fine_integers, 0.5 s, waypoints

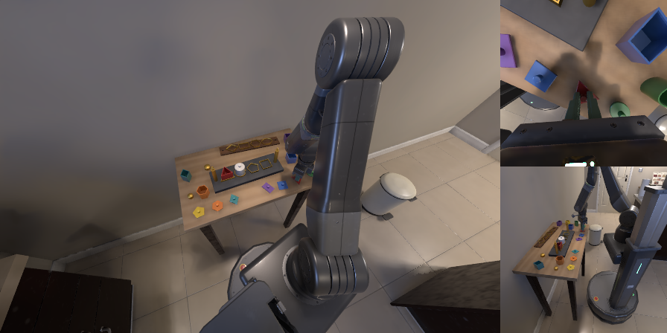R 328 294 844, 0 0 -100, 95 32 0, 12. Base. Head 54 52. Camera -126 63 1519, 35 50 -79, 81 -58 0
32821,29425,84400,-18276,-25551,-33,1227,0,0,0,9505,9148

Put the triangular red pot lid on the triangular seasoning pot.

18619,39798,92507,-22750,-21656,-28,0,18,-10,-6,9503,9147
